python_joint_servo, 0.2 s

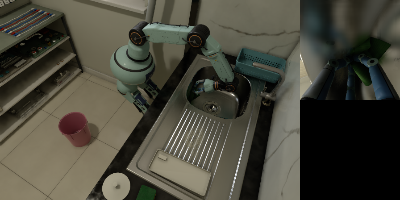R joints 1 60 69 -1 98 24, 368 -13 744, -85 1 -53, 48 -42 -77, 6, tips 0 0 146, 9 12 147, -12 12 142. Torso joints 182. Base. Camera 543 -959 1714, -31 56 -77, 88 47 -1
arm.servo_j([0.024, 1.041, 1.209, -0.011, 1.712, 0.417])
arm.gripper.move(0.006)
arm.move_thumb(0.000, 0.000, 0.146)
arm.move_index(0.009, 0.012, 0.147)
arm.move_middle(-0.012, 0.012, 0.142)
torso.move(0.182)
base.move(0.000, 0.000, 0.000)

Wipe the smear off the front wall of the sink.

arm.servo_j([0.075, 1.043, 1.207, -0.051, 1.717, 0.378])
arm.gripper.move(0.014)
arm.move_thumb(0.000, 0.023, 0.130)
arm.move_index(-0.019, -0.011, 0.123)
arm.move_middle(0.000, 0.000, 0.132)
